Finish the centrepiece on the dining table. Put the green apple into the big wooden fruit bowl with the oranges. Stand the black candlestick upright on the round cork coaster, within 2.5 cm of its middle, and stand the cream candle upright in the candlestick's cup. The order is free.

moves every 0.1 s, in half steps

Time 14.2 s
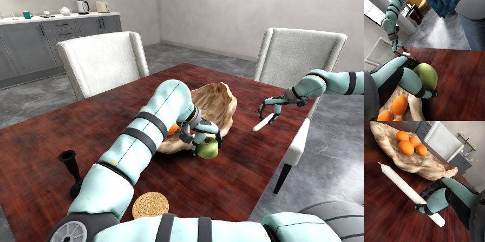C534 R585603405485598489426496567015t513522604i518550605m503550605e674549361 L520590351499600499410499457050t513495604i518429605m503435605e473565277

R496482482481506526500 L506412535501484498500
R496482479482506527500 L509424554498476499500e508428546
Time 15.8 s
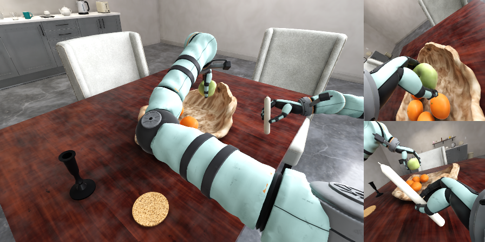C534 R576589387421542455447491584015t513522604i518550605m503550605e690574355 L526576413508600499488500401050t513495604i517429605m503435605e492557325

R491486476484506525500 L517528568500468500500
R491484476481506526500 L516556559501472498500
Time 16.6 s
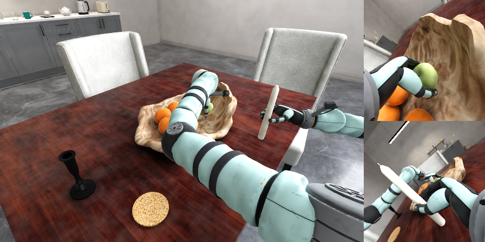C534 R572582379410502456456496590015t513522604i518550605m504550605e690588350 L527609428509600500507499400046t513492604i517430605m503436605e502571334

R497492488494502508500 L501532498502500501500t499486499i500512499m501509498
L502512497
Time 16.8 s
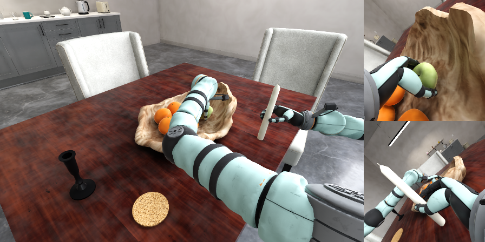C534 R571582378410499457457497590015t513522605i518550605m504550605e690589350 L527612428509600500508499400046t513492604i517430605m503436605e503573333

hold
hold
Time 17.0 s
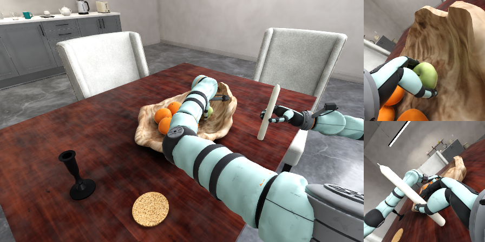C534 R571582378410499457457497590015t513522605i518550606m504550605e689589350 L527612428509600500507499400046t512492604i517431605m504436605e503574333

L502496497
hold
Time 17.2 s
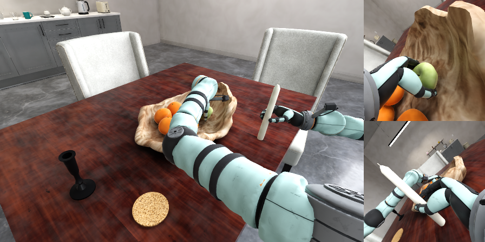C534 R571582378410499457457497590015t513522605i518550605m504550605e689589350 L527612428509600500507499400046t512492604i517431605m504437605e503574333

R500494493
R499494492
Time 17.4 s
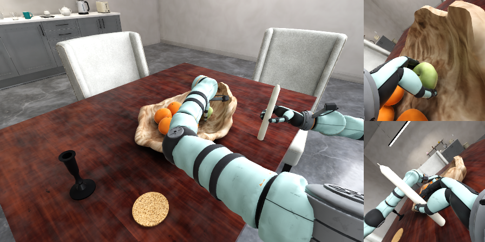C534 R571582378410499457457497590015t513522605i518550605m504550605e689589350 L527612428509600500507499400046t512493604i517431605m504437605e503574333

hold
L502496497t501484499
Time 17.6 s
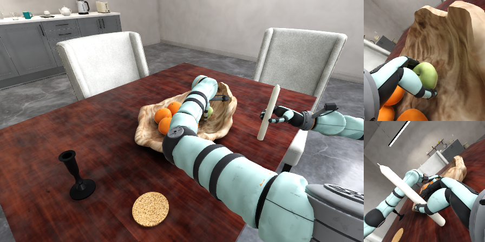C534 R571582378410499457457497590015t513522605i518550606m504550605e689588350 L527612428509600500507499400047t512493604i517431605m504437605e503574333

R501494496
Rt502510498
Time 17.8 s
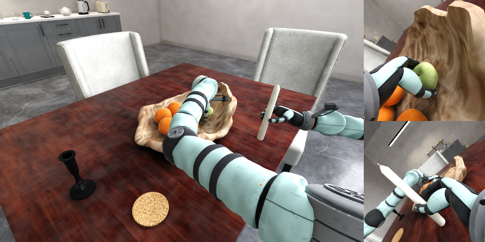C534 R571582378410499457457497590015t513522605i518550606m504550605e689588350 L528613428509600500507499400046t512492604i517431605m504437605e503574333

L502496497
L502500497
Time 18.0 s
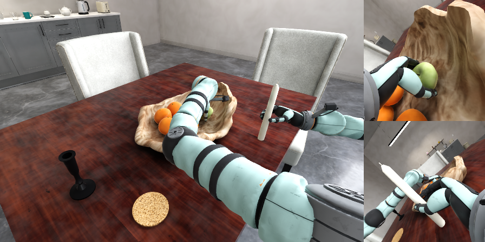C534 R571582378410499457457497590015t514522605i518550606m504550605e689588351 L528613428509600500507499400046t512493604i517431605m504437605e503574333

L504504495
L504506495
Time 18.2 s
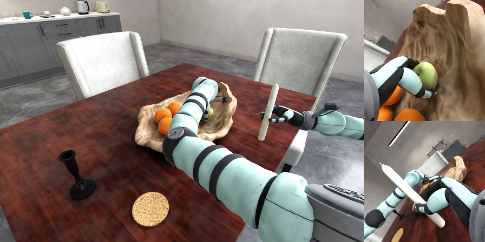C534 R571582378410499457457497590015t514522605i518550606m504550605e689588351 L528614427509600500507499400046t513493604i517431605m504437605e503574333

L501506496
L501506496
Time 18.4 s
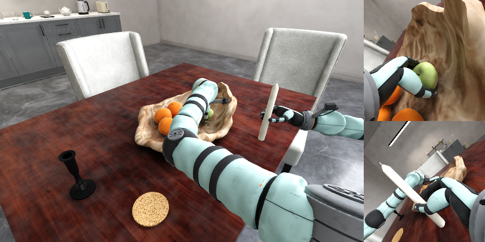C534 R571582378410499457457497590015t514522605i518550606m504550605e689588351 L528615427509600500507499400046t513492604i517431605m504437605e503575333

L502506497
L501506498
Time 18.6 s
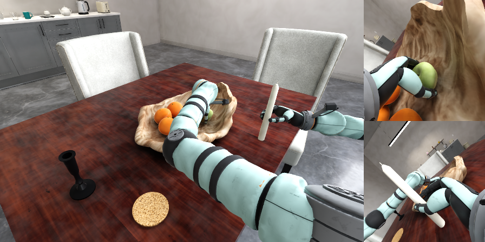C534 R571582378410499457457497590015t514522605i518550606m504550605e689588351 L528616427509600500507500400046t513493604i517431605m504437605e503575333

L502492497
hold
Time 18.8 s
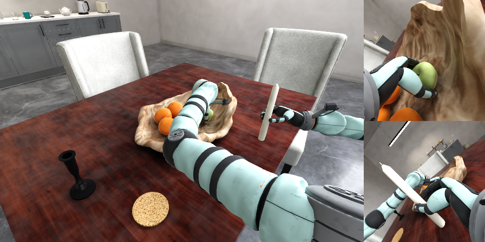C534 R571582378410499457457497590015t514522605i518550606m504550605e689588350 L528616427509600500507500400047t513493604i517431605m504437605e503575333

L501494498
hold
